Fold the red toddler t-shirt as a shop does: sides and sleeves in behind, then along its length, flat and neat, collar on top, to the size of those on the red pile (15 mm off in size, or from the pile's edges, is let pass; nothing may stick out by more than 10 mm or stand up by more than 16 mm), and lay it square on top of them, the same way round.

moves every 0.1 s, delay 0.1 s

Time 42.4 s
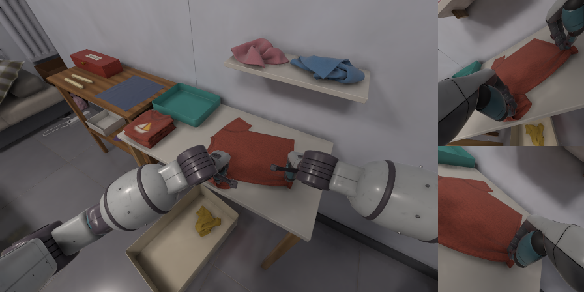C548 R564649341500600500533500595000t518558649i526568654m506565653e650577249 L500649341500600500468501405000t518451653i530442652m505435653e389630275 E512548

R500499500499499500500 L501497501499499501500
R500498501 L501494503
R501497502498499501500 L502491504498499501500t505480493i500503498m501504498
R500497501498499501500 L502490505t505482494i500502499m501503499
R501496502498499501500 L502489506498499500500
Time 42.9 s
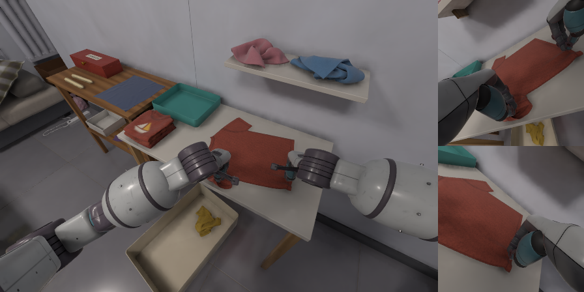C548 R564649341499600498531502595000t518558649i526568654m506565653e650576249 L500647342499600499469499405000t518450653i530442651m506435653e391630277 E512548

R501497501497499501500 L502490506498499501500
R502496502497499501500 L503489507497499501500
R501497502497499501500 L503488508497499501500
R501497503497499501500 L503489510497499501500
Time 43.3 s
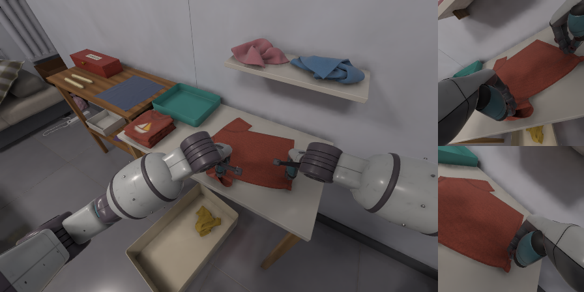C548 R565647342498600495530506595000t518558649i526568654m506565653e651575250 L501642345499600495470495405000t518450653i530441652m506435654e395629281 E512548

R501496503496499501500 L504489511497499501500
R502496504496499501500 L505489512497499501500
R502496504496500501500 L504488514496500502500
R502497504496500501500 L505489516496500502500
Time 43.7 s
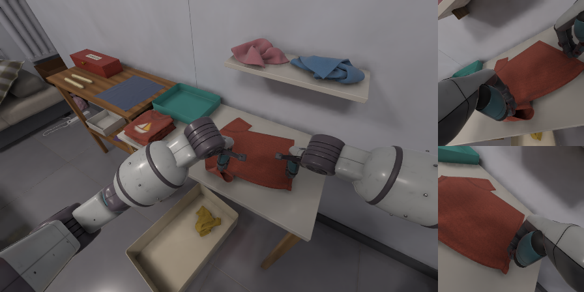C548 R565646343497599490528511595000t518558649i526568654m506565653e650573251 L503638349498600491472491405000t518450653i530441652m506435654e400628287 E512548

R501496505496500501500e499493506 L506489517496500501500t505481494i499505499m500504498
R501496505496500502500 L506490518496500501500t505483494i499504499
R502496505495500502500 L506491518496500501500
R502499505495500501500 L506495518496500501500t505482494
